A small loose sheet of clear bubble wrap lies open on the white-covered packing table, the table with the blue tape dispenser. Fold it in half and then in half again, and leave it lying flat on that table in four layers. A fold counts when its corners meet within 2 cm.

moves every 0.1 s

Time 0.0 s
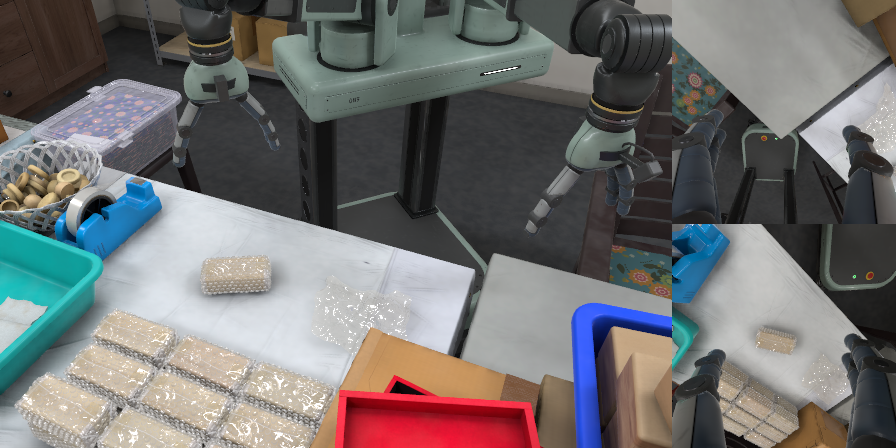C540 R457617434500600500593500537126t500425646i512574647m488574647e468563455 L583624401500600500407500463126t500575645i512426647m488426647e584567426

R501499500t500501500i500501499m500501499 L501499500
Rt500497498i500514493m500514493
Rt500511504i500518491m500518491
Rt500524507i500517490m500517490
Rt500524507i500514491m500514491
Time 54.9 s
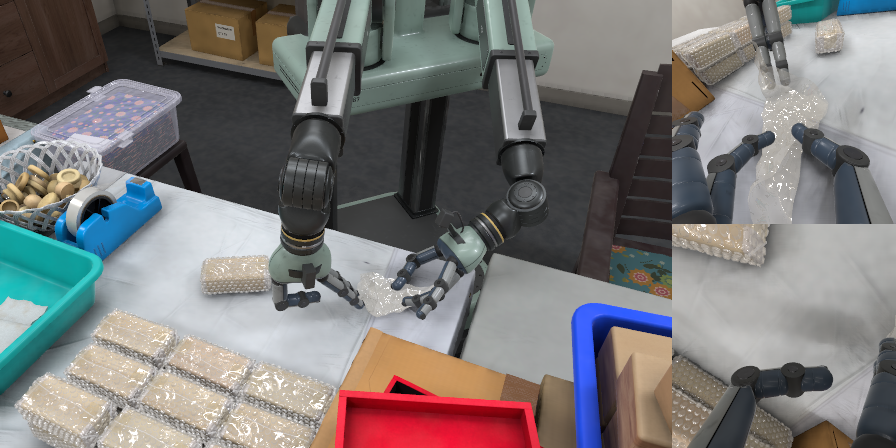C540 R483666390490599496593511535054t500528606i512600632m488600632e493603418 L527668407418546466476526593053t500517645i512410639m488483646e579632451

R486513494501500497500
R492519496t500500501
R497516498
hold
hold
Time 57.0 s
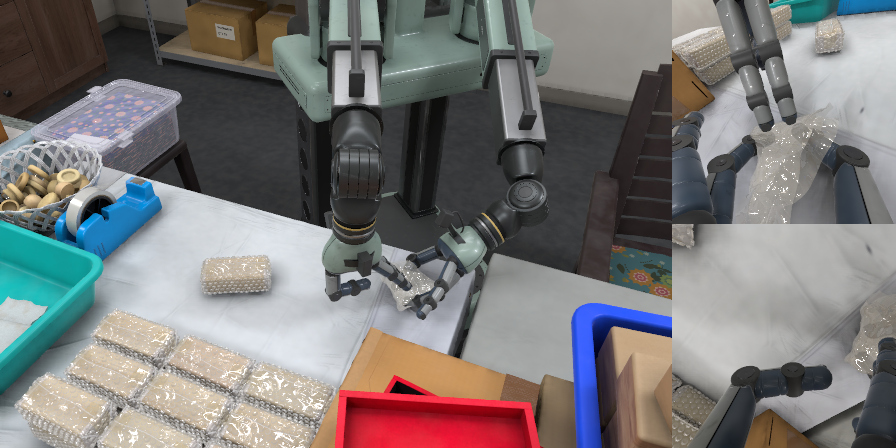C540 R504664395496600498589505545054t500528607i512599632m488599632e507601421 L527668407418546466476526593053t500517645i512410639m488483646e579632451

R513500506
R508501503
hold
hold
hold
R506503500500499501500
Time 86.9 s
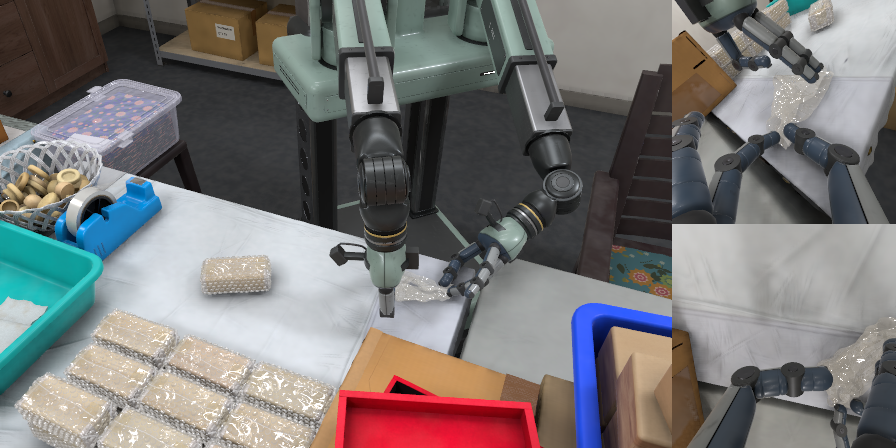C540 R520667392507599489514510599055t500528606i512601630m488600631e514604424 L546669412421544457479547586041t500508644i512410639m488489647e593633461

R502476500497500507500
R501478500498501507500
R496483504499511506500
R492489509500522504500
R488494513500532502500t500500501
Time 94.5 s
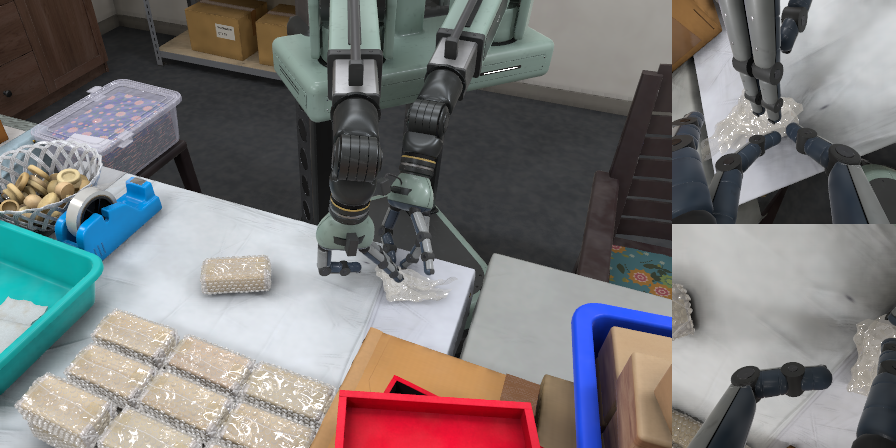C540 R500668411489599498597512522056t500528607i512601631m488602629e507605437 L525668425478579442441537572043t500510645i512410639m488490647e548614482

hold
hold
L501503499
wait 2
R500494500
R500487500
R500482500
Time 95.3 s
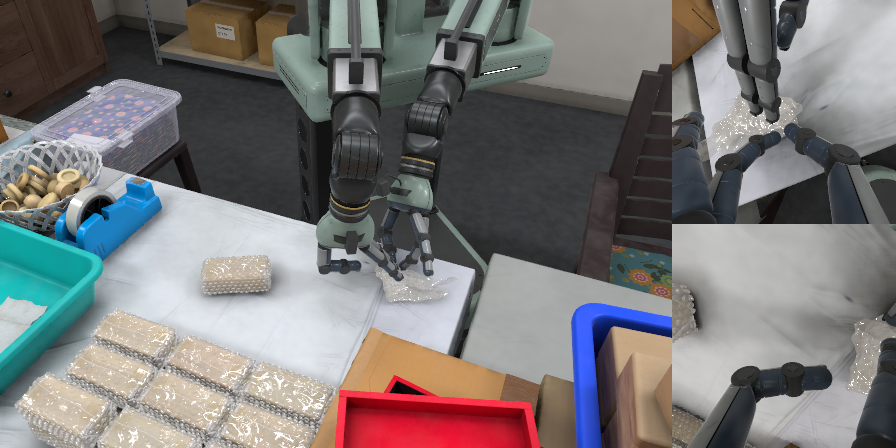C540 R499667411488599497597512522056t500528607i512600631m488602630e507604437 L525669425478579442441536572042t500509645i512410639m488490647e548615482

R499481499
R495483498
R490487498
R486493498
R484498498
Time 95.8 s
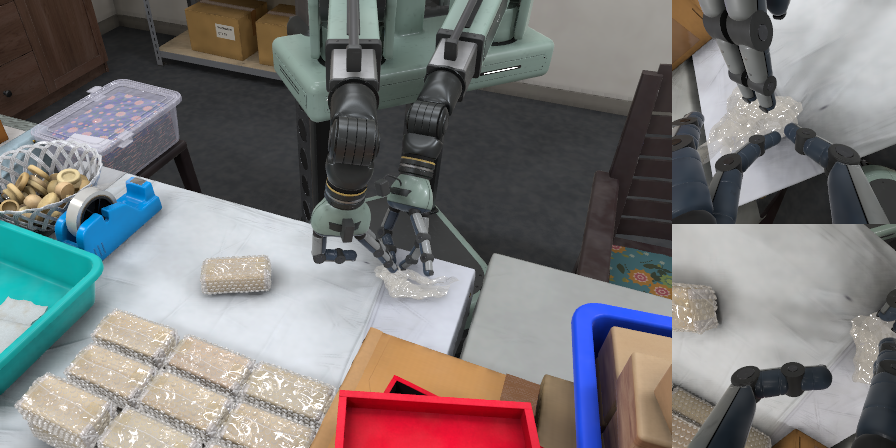C540 R497661410487599497597513522054t500528607i512600632m488600632e505599437 L525669425478579442441536572042t500509645i512410639m488490647e548615482

R488500499
hold
hold
hold
R500500499
hold
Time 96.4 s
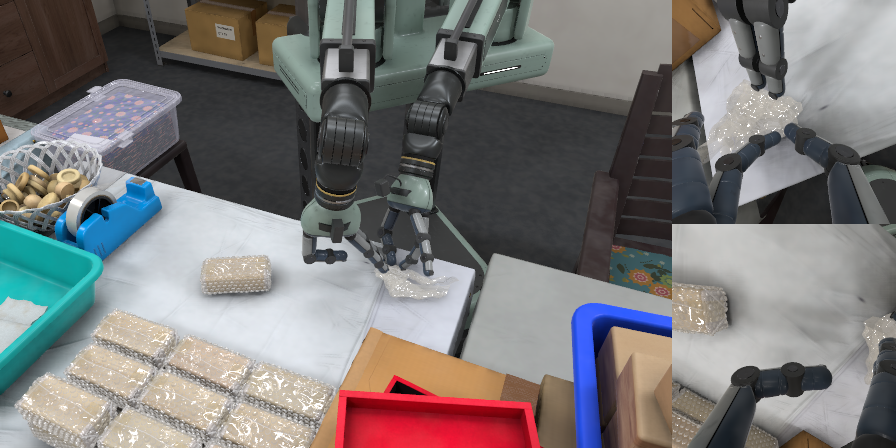C540 R494661410487599497597513522054t500528607i512600632m488600632e503599436 L525669425478579442441536572042t500509645i512410639m488490647e548615482

R500504499
R500511500499501501500
R501516500
R502518501
R504515501
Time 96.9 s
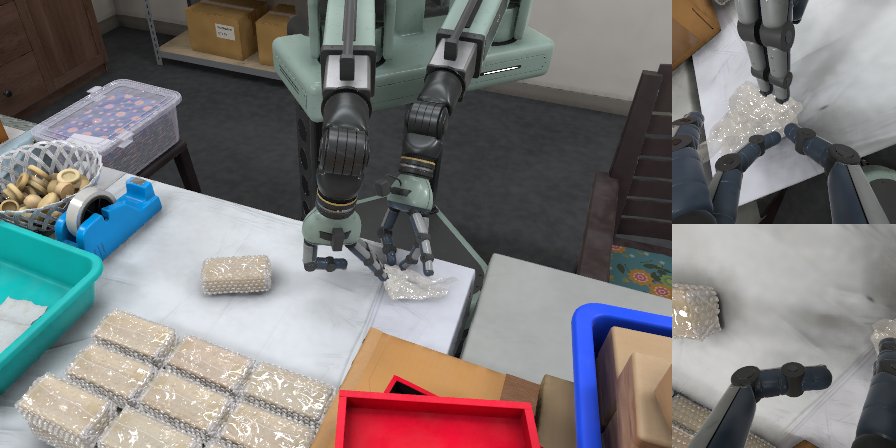C540 R494666410486599497597514521054t500528607i512600632m488600632e503603437 L525669425478579442441536572042t500509645i512410639m488490647e548615482

R505512501
R507507501
R508504502
R510502502
R510501502
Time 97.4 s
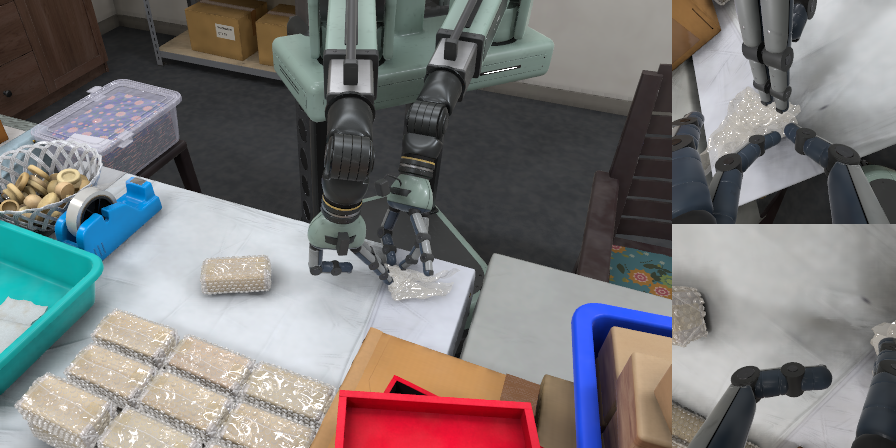C540 R496668411487599496597514521054t500528607i512599632m488600632e505605437 L525669425478579442441536572042t500509645i512410639m488490647e548615482

R509501502
hold
R504501501
hold
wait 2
R501493500
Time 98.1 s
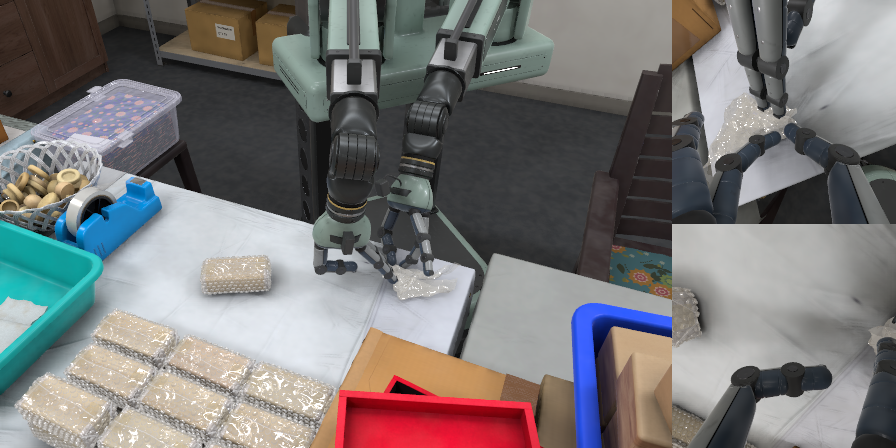C540 R498668411487599497597513521054t500528607i512598633m488600632e506605438 L525669425478579442441536572042t500509644i512410639m488490647e548615482

R499486500500500501500
R496481500500501501500
R492481501500502501500
R484487503500505501500
R478492505500507501500
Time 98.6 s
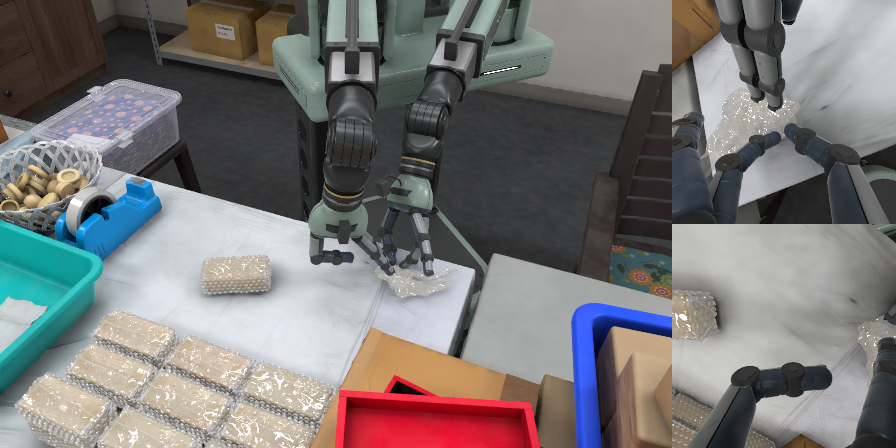C540 R496663411486599497597514519054t500528607i512599632m488600632e505600438 L525669425478579442441536572042t500509644i512410639m488490647e548615482

R475497505500509500500
R476501505500508500500
R483508504500506500500
R491514502
R497519501
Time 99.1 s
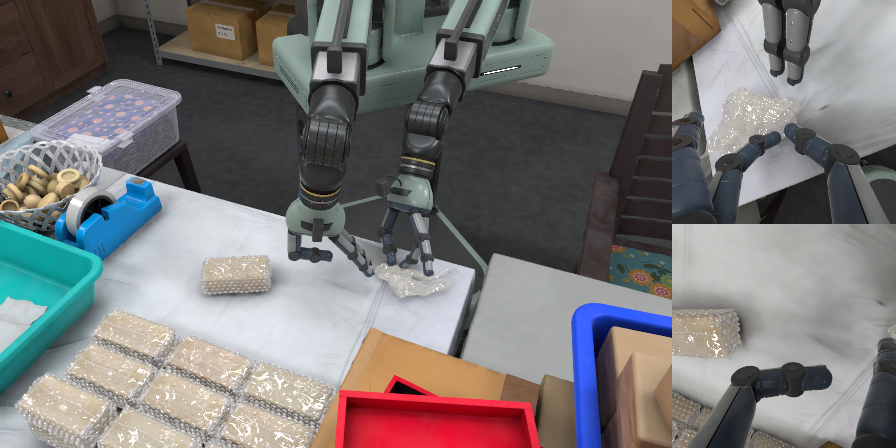C540 R487664413486599498599514509054t500528607i512599632m488600632e498601439 L525669425478579442441536572042t500509644i512410639m488490647e548615482

R499519500
R500514500
hold
hold
hold
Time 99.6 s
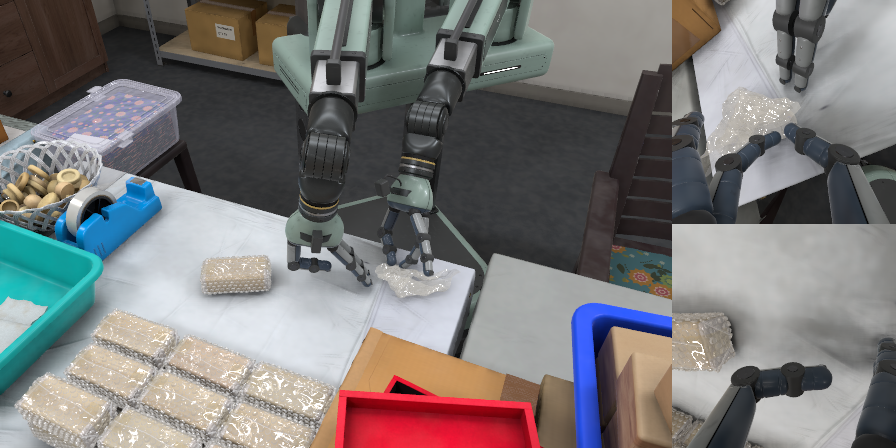C540 R487669413486599498599514509054t500528607i512599632m488600632e498605439 L525669425478579442441536572042t500509644i512410639m488490647e548615482

hold
R503500500
R506500501
R508500502
R508500503
R508500503501499500500
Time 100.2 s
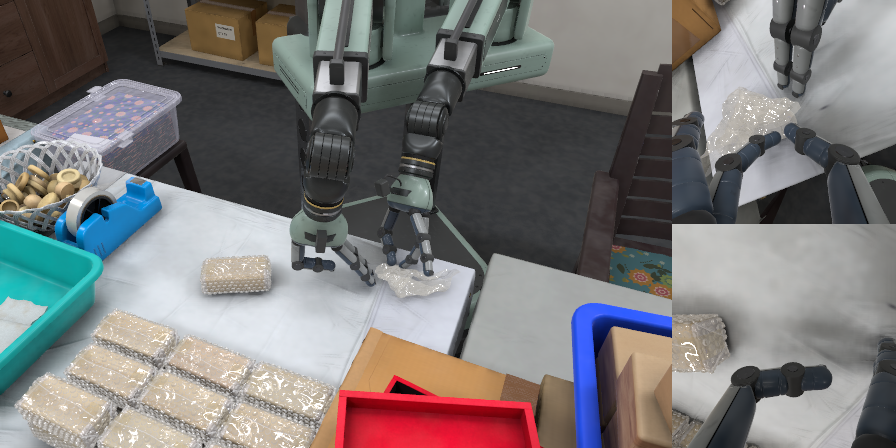C540 R489669414486599498599514509054t500528607i512599632m488600632e500606440 L525669425478579442441536572042t500509644i512410639m488490647e548615482

R508500503
R508500502
R508500502
hold
hold
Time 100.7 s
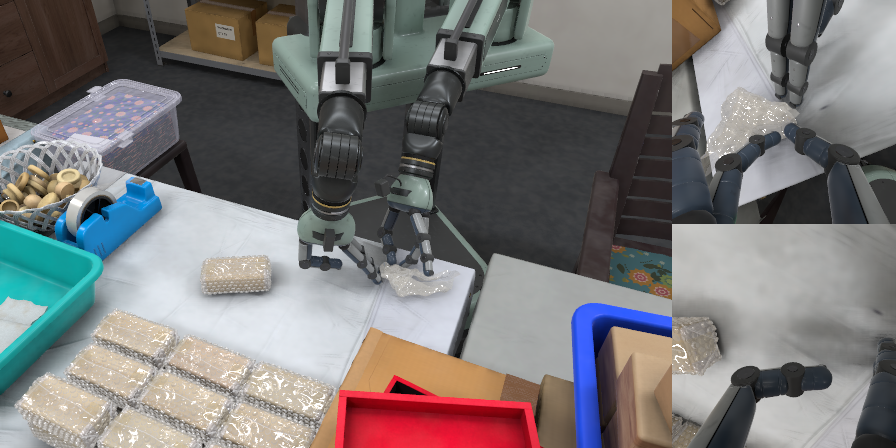C540 R492670415486599499599514510054t500528607i512599632m488599632e502606440 L525669425478579442441536572042t500509644i512410639m488490647e548615482

hold
R501499500
hold
R501499500
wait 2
R503499500
R506498500
R507497500
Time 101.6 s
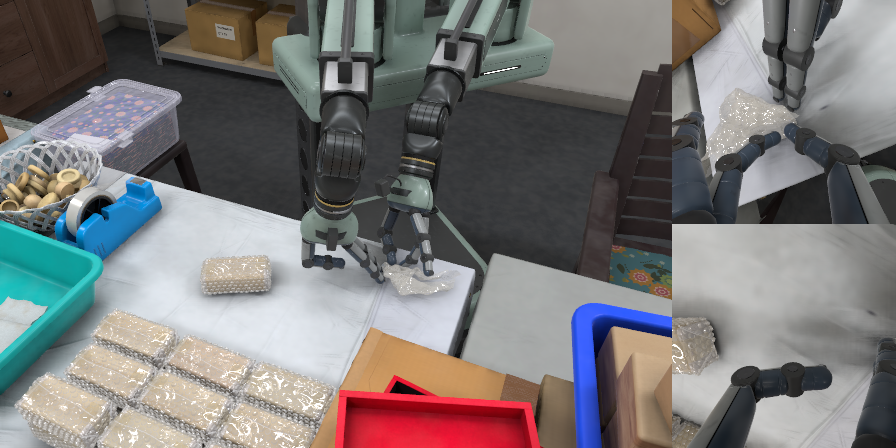C540 R493669415486599499599514510054t500528607i512599632m488599632e503606441 L525669425478579442441536572042t500509644i512410639m488490647e548615482

R507495500
R506494499
R506493499
R506495499
R506498499
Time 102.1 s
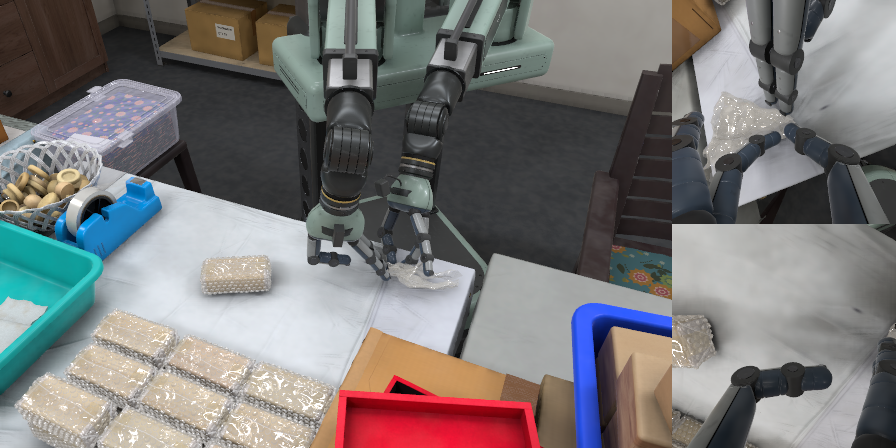C540 R495667415486599499598514510054t500528607i512599632m488599632e505604441 L525669425478579442441536572041t500509644i512410639m488490647e548615482

R506502499
R506504499
R504504500
hold
R501501500
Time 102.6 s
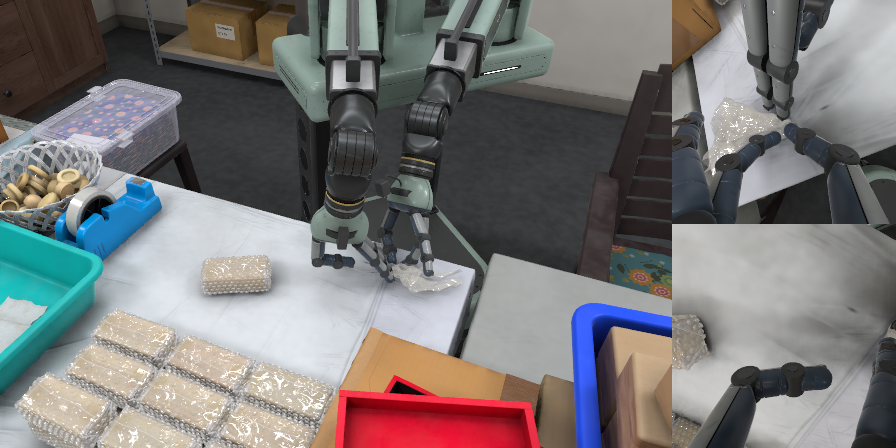C540 R497669415486599499599514510054t500528607i512599632m488599632e506605440 L525669425478579442441537572041t500508644i512410639m488490646e548615482

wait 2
R501500500500500500500
R501502500
R501505500
R501508500
R502509500
R502509500
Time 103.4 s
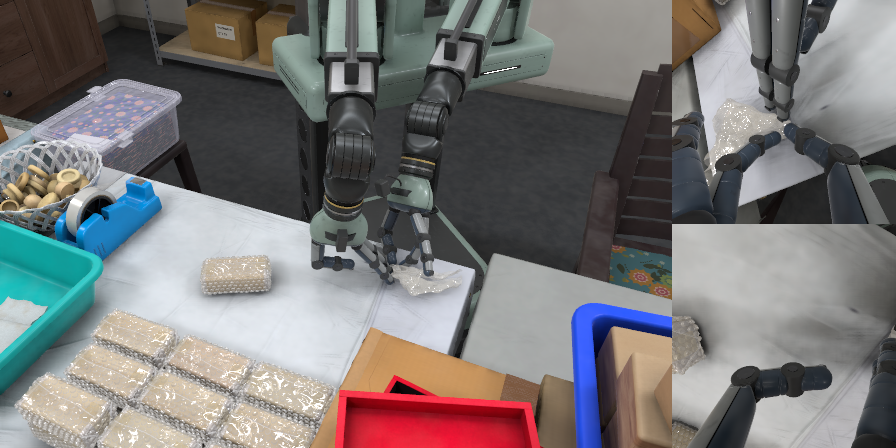C540 R497670415488599499599513509055t500528607i512601631m488599632e505606440 L525669425478579442441537572041t500508644i512410639m488490646e548615482

hold
hold
R502505500499500503500
Rm500501498
Rm500503496
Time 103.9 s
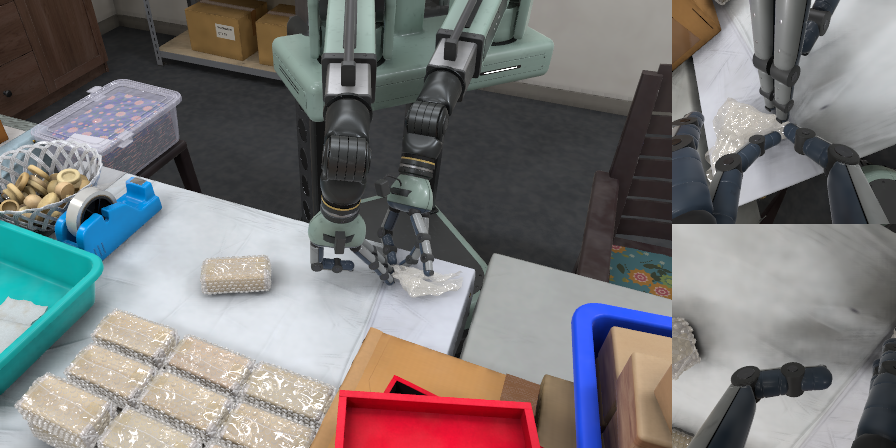C540 R497671415490599499599510509055t500528607i512602630m488599632e504607440 L525669425478579442441537572041t500508644i512410639m488490646e548615482

Rm500502497 L501501499
Rm500501499 L501494500
Rm500499501 L502487501
Rm500499502 L504481502
L506478504
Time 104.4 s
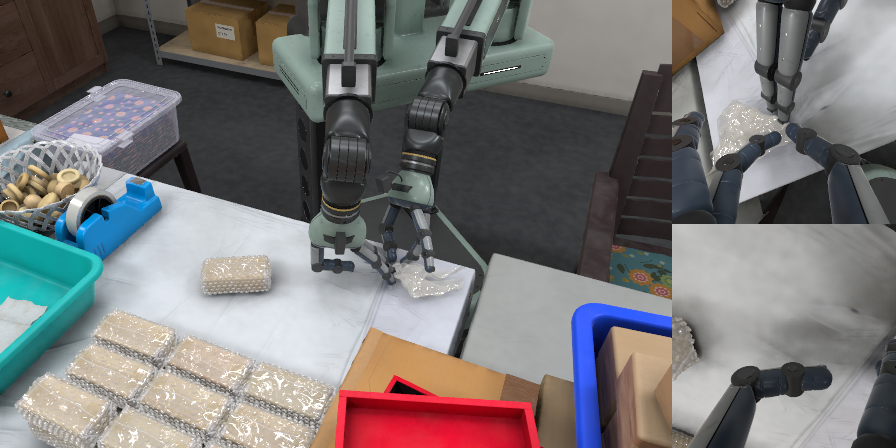C540 R497671415490599499599510509057t500528607i512604628m488600630e504607440 L525666425478579442441536572043t500511645i512410639m488490646e549612482

L508477506
R502503500m500498503 L508478507
Rm500497503 L506485505
Rm500496504
Rm500501499 L502497500
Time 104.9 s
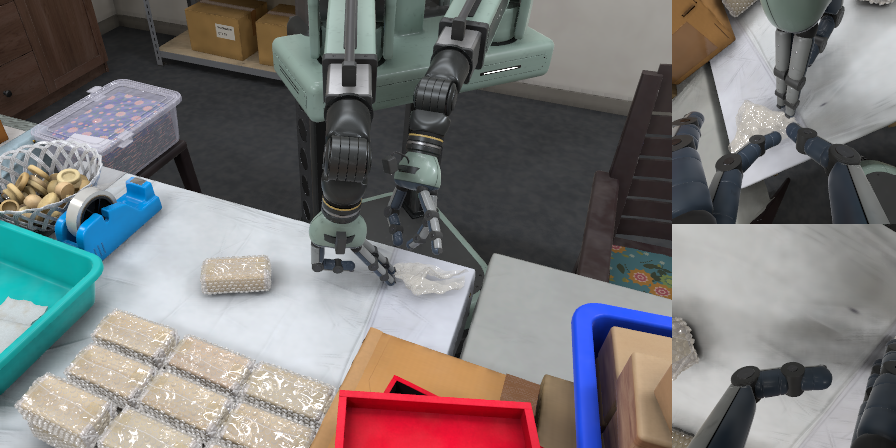C540 R497671415490599499599510509056t500528607i512604628m488599632e504607440 L528659427478579442441536572043t500511646i512410639m488490646e551607485

Rm500506495
R501499500500500500500
R501499500m500505495
Rm500502498 L500500500
Rm500500499
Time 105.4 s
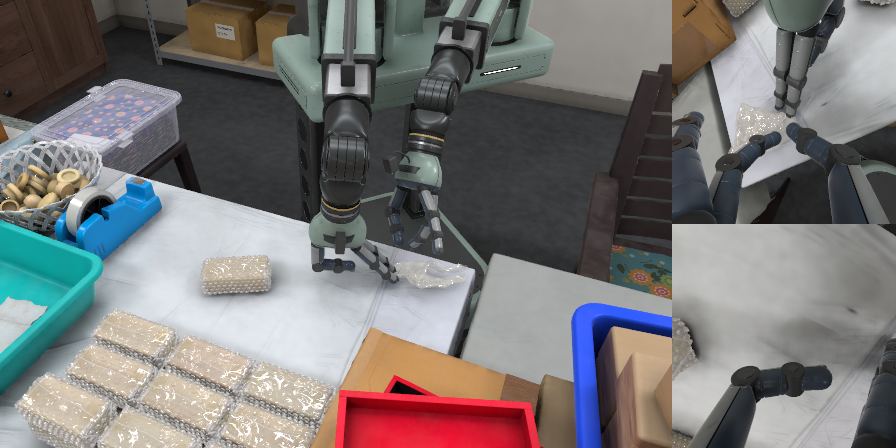C540 R497671415491600499599509509058t500528607i512603629m488603629e504607440 L528659427478579442441536572043t500511646i512410639m488490646e551607485

Rm500499501
Rt500500499
L501499500
Rm500500499
Rm500499500
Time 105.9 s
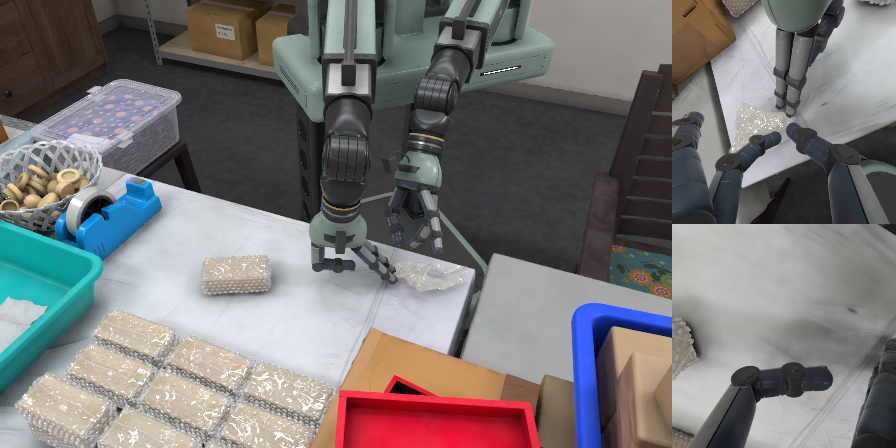C540 R497671415491600499599510509056t500528606i512602629m488600631e504606440 L528659427478579442441536572043t500511646i512410639m488490646e551607485

Rm500501499 L501499500
Rm500505496
Rm500506494
Rm500506494
Rt500500501m500498502
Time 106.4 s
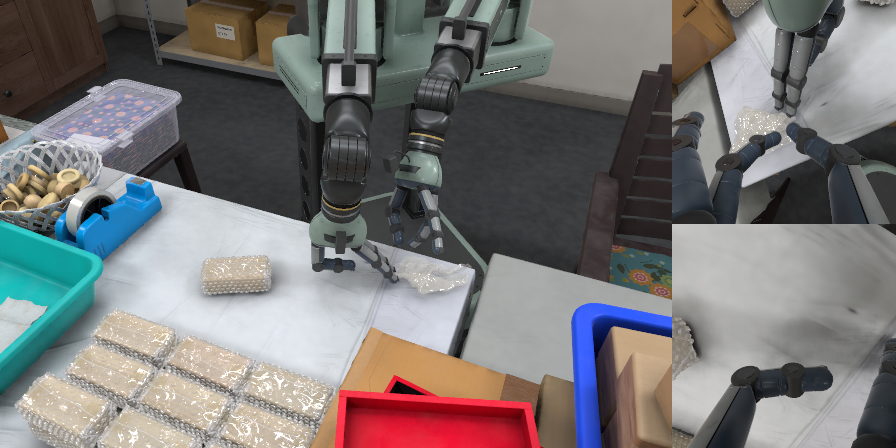C540 R497671415491600499599510509058t500528606i512602629m488604627e504607440 L528659427478579442441536572044t500511646i512410639m488490646e551606485

Rm500496504
L501499501
R499494499 L505495502
R498487499m500499500 L510490503499500500500
R499479498500499501500t500500499m500501499 L519488502497502502500
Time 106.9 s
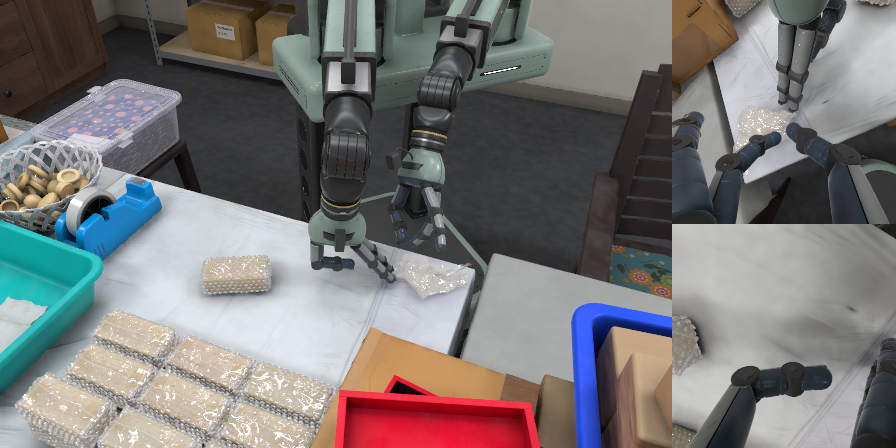C540 R497669415490600499599510509054t500528607i512600631m488599633e504605440 L530657428478579442441537572044t500511646i512410639m488490646e552606486

R501475496500497502500m500502498 L526490500493504505500
R506472493500494503500m500504496 L532493498490506507500
R510471490500491504500 L535495496489507508500
R516475488500487503500t500500501m500504496 L528496496491506506500
R520482486500485502500m500505496
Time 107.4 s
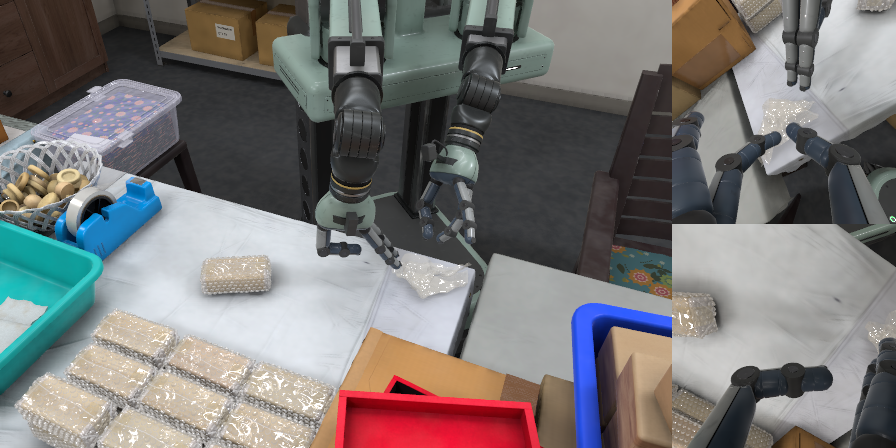C540 R500659411487599497597514520054t500528607i512600632m488598633e507597438 L541654427467569435443540572044t500511646i512410639m488490646e566607490

R518490489500487502500
R511495493500492501500 L503499499
Rm500502498
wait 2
R501499500
hold
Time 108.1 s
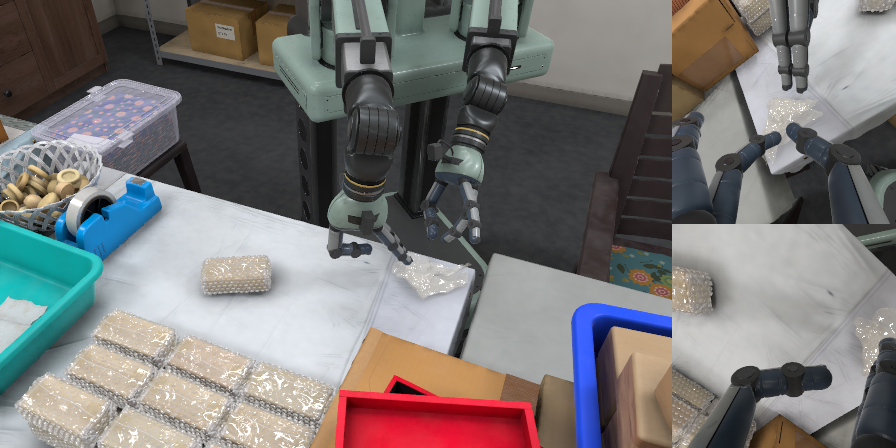C540 R504657409486599496595514529054t500528607i512600632m488599632e511596436 L542654426466568435444541572044t500511646i512410639m488490646e568608490

hold
hold
hold
Lt500505500m500495500
hold
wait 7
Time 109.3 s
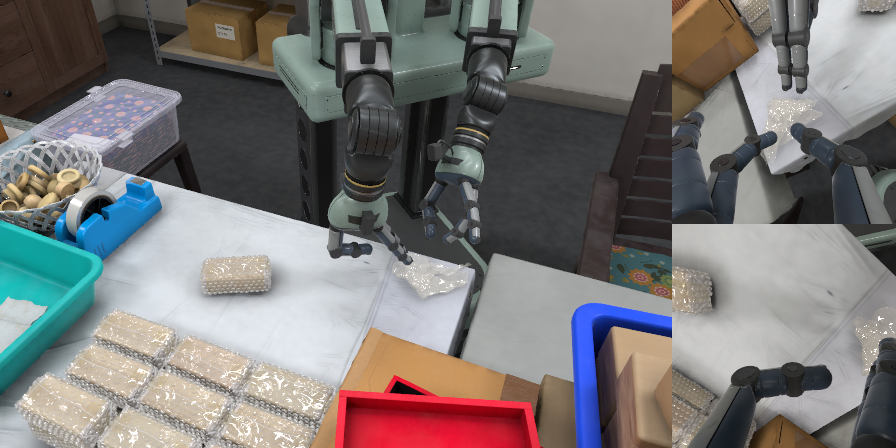C540 R504657409486599496595514529054t500528607i512600632m488599632e511596436 L542654426466568435444541572051t500516646i512410639m488485646e568608490

R508500492500496500500 L506500497500506504500
R515502484500491500500 L512501494499512507500
R520504478500488500500 L517501491499517510500
R520507478500488500500 L518500489498520511500
R515511484499491499500 L518498488498521512500
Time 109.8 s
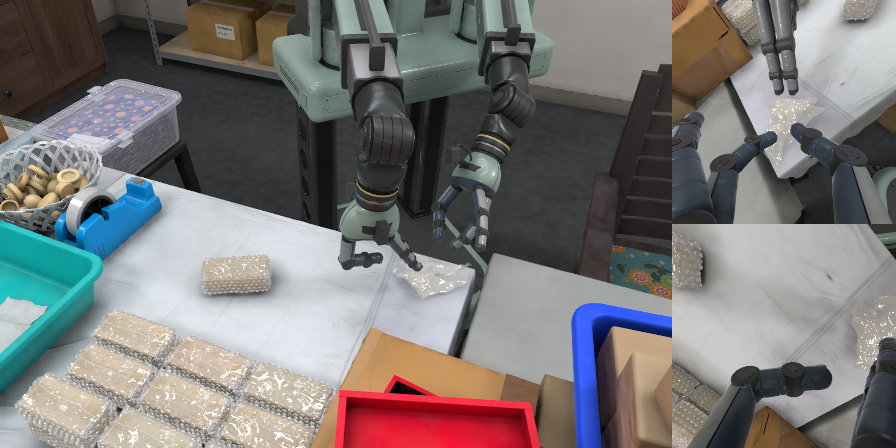C540 R509658403486599495591514539054t500528607i512600632m488599632e515597431 L546655424451564441452537580051t500516646i512410639m488485646e578610484

R509516491 L518498488497521512500
R504520496 L519499489497520512500
R502521499500500500500 L519499489497520512500
R500518500 L518499489498520512500
R497512500 L517499489498520512500
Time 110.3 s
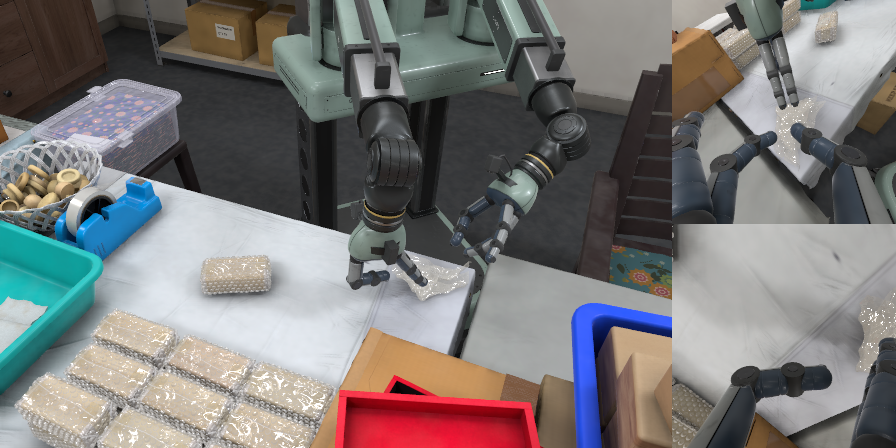C540 R511666401487599494589514543054t500528607i512600632m488600632e517603429 L552654420427552457470533590051t500516646i512410639m488485646e595616471

R491507500500502500500 L513499492499515509500
R485503499500503500500
R481501499500504500500
R480500498499505501500
R480500498499505501500 L500500500500500500500
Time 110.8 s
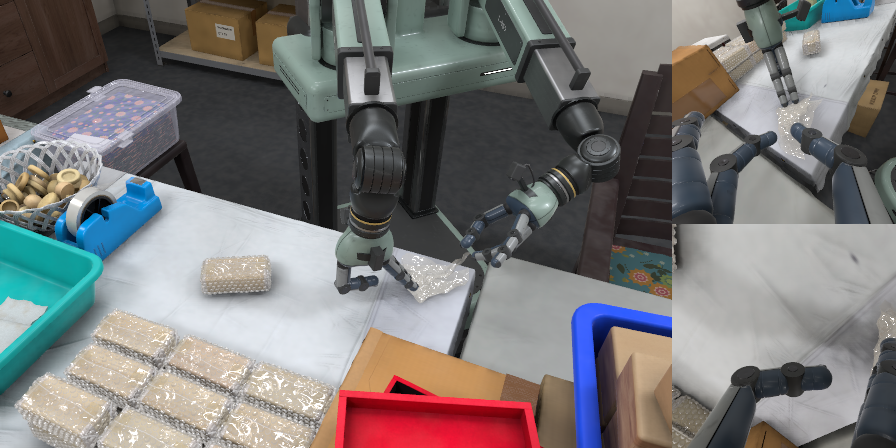C540 R506668400488599495591513539055t500528607i512600631m488601631e512604429 L555654418418546466480532593051t500516646i512410639m488485646e602620463

R481499498500505501500
R486499499
hold
hold
hold
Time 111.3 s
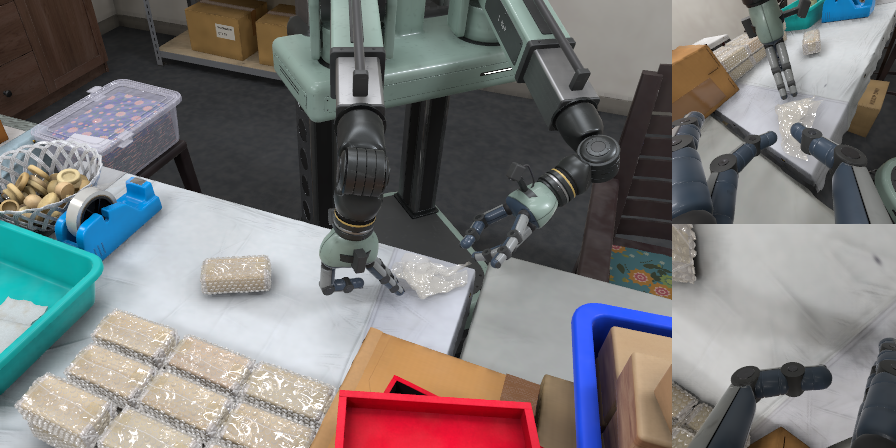C540 R500668400487599495593514535055t500528607i512600632m488600631e508604428 L555654418418546466480532593051t500516646i512410639m488485646e602620463

hold
R498493500 L511506505
R496486501 L520513509
R494481501499501500500 L522520511
R493480502 L517523509
R493483505 L507525505
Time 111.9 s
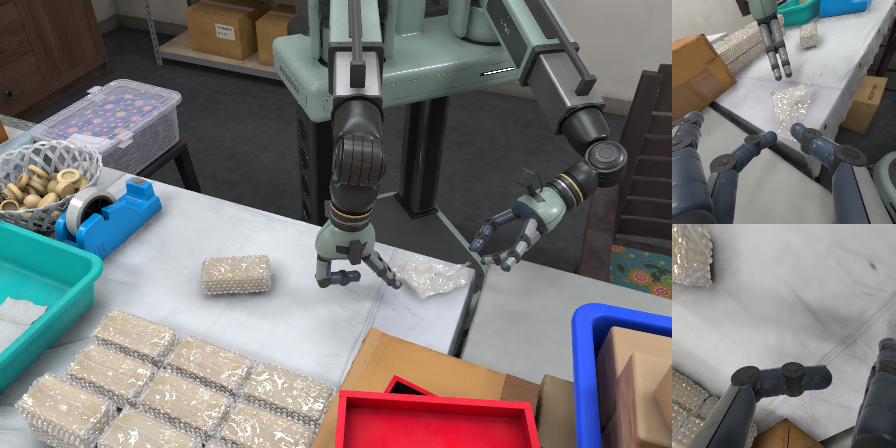C540 R499663400487599495593514535055t500528607i512600632m488600631e507600428 L561660421418546466480532592051t500516646i512410639m488485646e606624465

R493486509 L498523501500500499500
R493490513 L489517497
R493492517 L483510494
R493493519 L481505493
R493494519 L481504493
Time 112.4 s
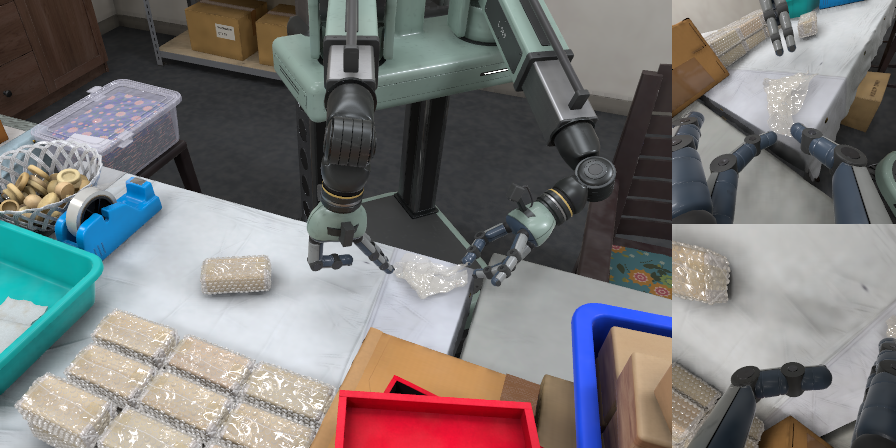C540 R496659405487599494593514534055t500528607i512600632m488600632e504597434 L557666420418547466480532593051t500516646i512410639m488485646e603630464

R495496514 L484506495
L488508496
L491507497
L492504497
L490502496
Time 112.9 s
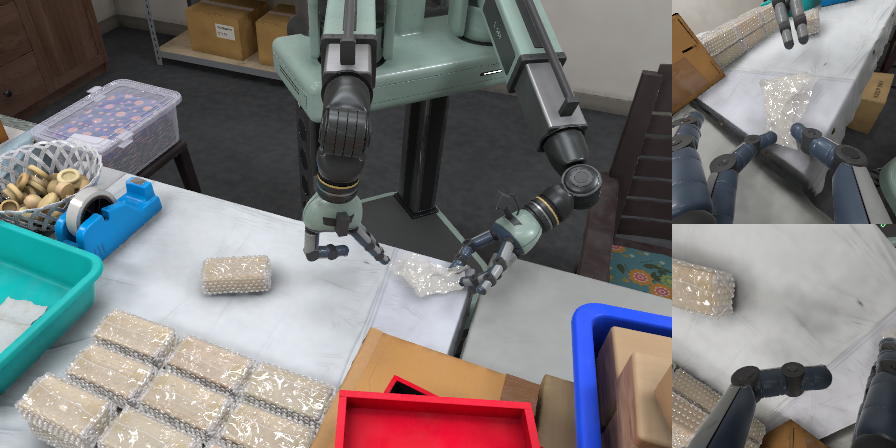C540 R495658409487599494593514534055t500528607i512600632m488600632e503596437 L552669418418546466480532592051t500516646i512410639m488485646e599632462

L487501494
L484501493
L483501492
L483501493
L484501493
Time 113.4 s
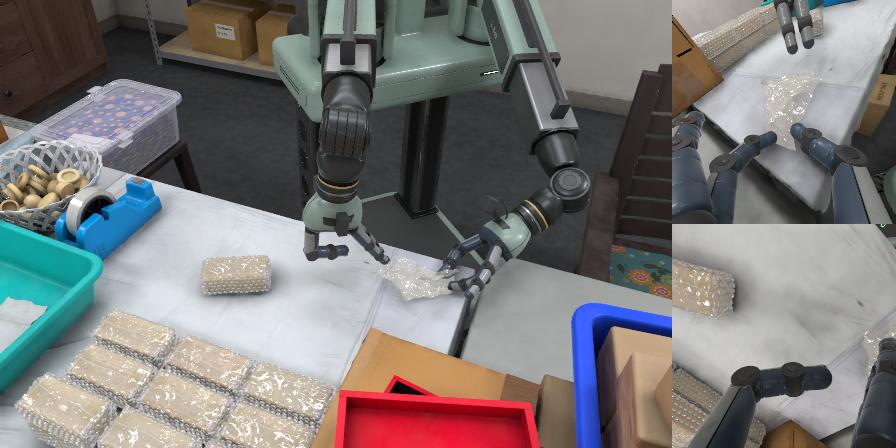C540 R494658409487599495593514534055t500528607i512600632m488600631e503596437 L546669415418547466480532592051t500516645i512410639m488485646e595632460

L488501495
hold
hold
hold
hold
Ri500490507m500505496 L499501500
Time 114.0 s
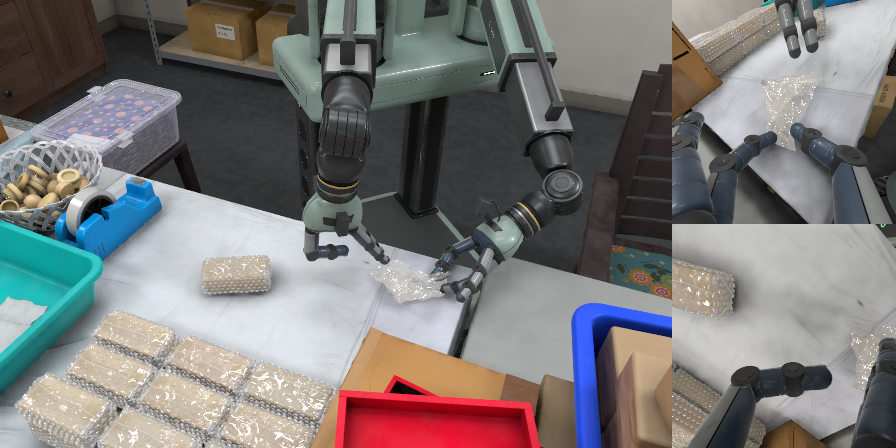C540 R494658409487599495593514534055t500528607i512599632m488600631e503596437 L543669414418547466480533592051t500516645i512410639m488485646e592632458

Ri500483512
Ri500483511m500502498
Ri500486508m500501499
hold
Ri500494502
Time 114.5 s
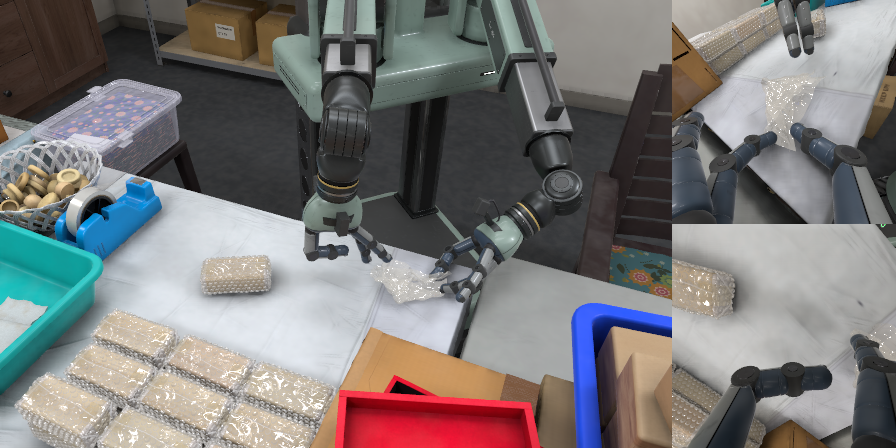C540 R494658409487599494593514534046t500528607i512578645m488604628e503596437 L543669414418546466480533592051t500516645i512410639m488485646e592632458

Ri500495502
Rt500500498
hold
Ri500499500
Lt500500499
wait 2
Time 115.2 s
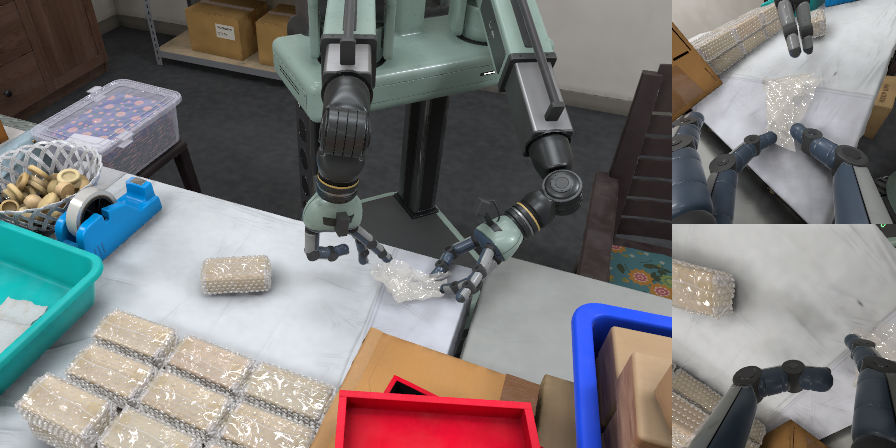C540 R494658409487599495593514534044t500528605i512574647m488604628e503596437 L543669414418547466480533592051t500516645i512410639m488485646e592632458

Lt500500501
R501500500
R506502503500499495500 L500502500
R513505507500499490500 L500503500
R517508510500499485500
R520509511500499483500 Lt500501500
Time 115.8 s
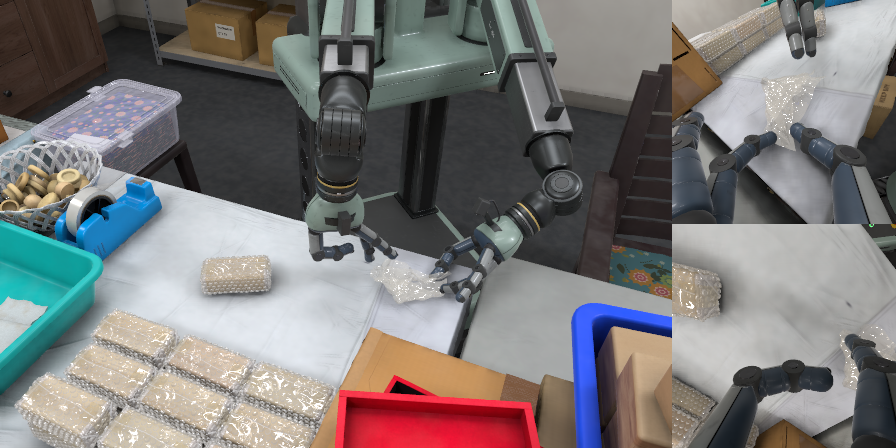C540 R498659410495600494593506535044t500528605i512574647m488604628e502597439 L543669414418546466480533592050t500515646i512410639m488485646e592632458

R519510510499499484500
R516511509499499486500
R511513506500499490500 Lt500502500
R506514503
R503515501
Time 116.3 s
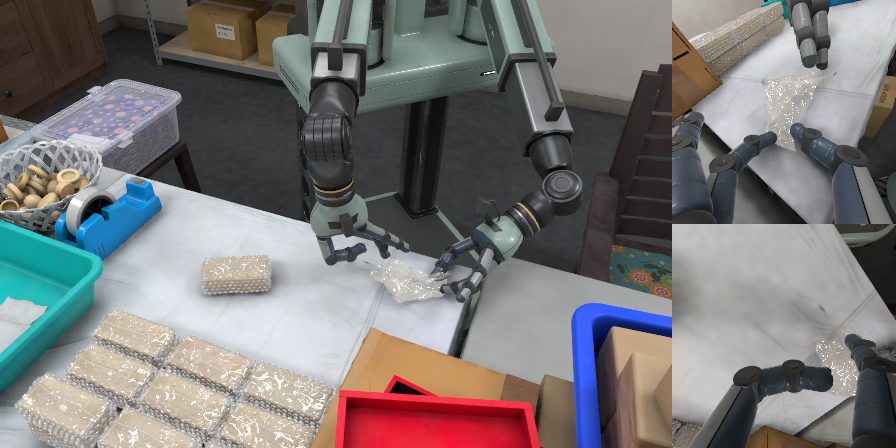C540 R504664414513599494593490536044t500528605i512574647m488604628e498601442 L543669414418546466480533592051t500516645i512410639m488485646e592632458

R502516500
R501516500 Lt500502501
R501515500
R501512500 Lt500501502
hold
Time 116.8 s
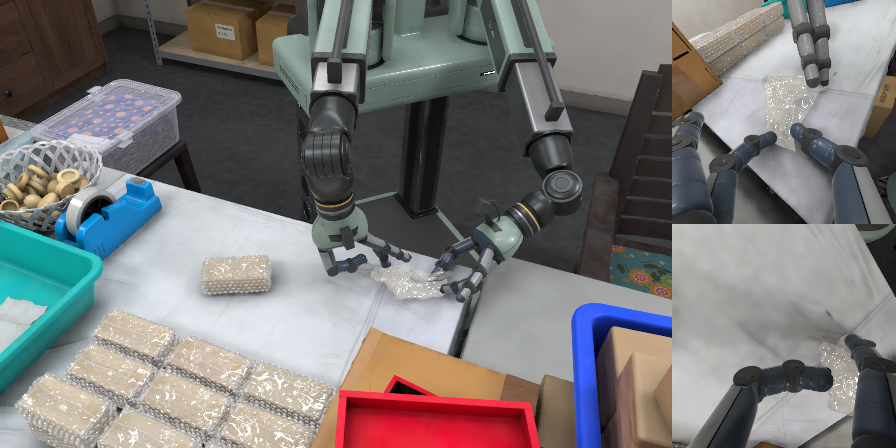C540 R504671414514599494593489536044t500528605i512574647m488604628e498607442 L543669414418546466480533592051t500515645i512410639m488485646e592632458

R500502500
R500501500 Lt500502501
Lt500503500
Lt500504500
L500502499503500501500
L500501499509500503500t500504500
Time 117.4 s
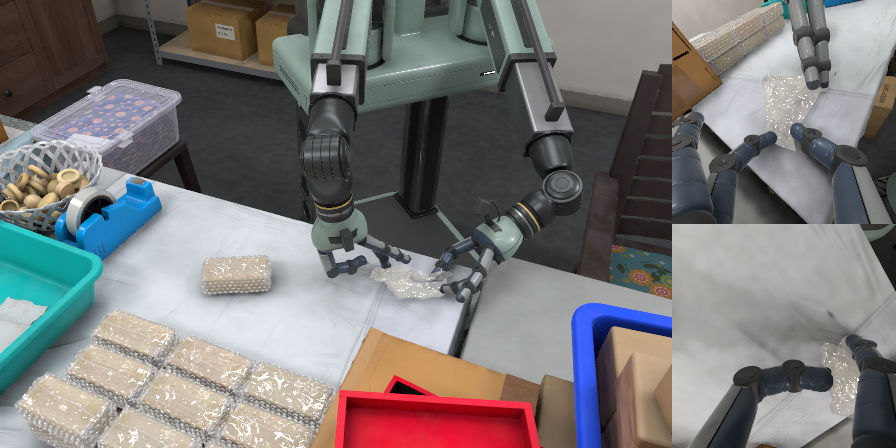C540 R504671414514599495593489536044t500528605i512575646m488604628e498607442 L543669414418546466480532592051t500516645i512410639m488485646e592632458

L500500498515500505500
L501499497519500507500t500501500
L501500497518500507500t500498500
hold
L500501500507501502500t500498500
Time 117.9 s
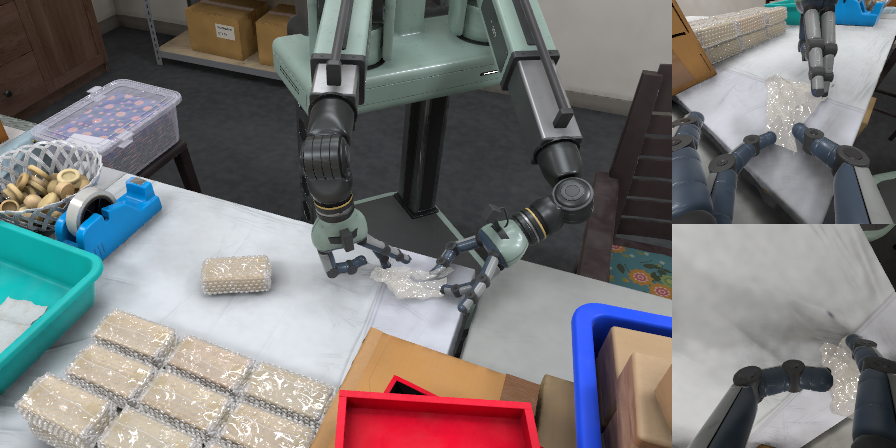C540 R504671414514599495592489536044t500528605i512575646m488604628e498607442 L544668413415546475477511597053t500517645i512410639m488485646e594632452

hold
hold
L499502500
Lt500508500
Lt500517501
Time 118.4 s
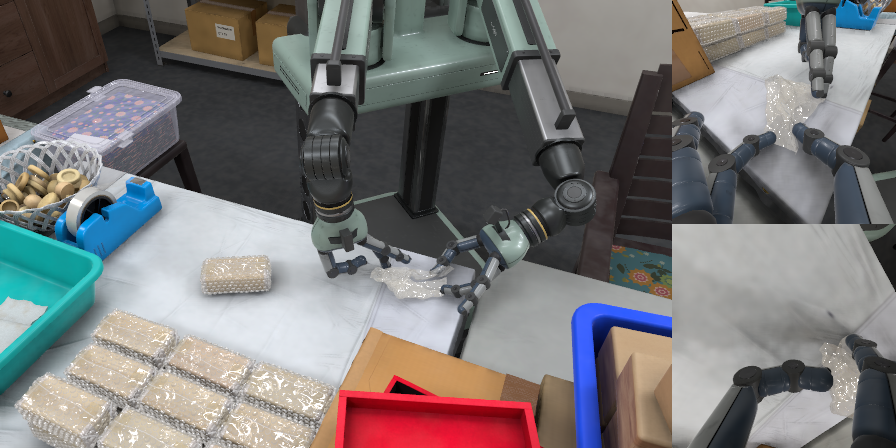C540 R504671414514599495592489536044t500528605i512575646m488604628e498607442 L544668413414546476478509597056t500520646i512410639m488484646e595632451

Lt500523503
Lt500523501
Lt500521499
Lt500517498
Lt500510498
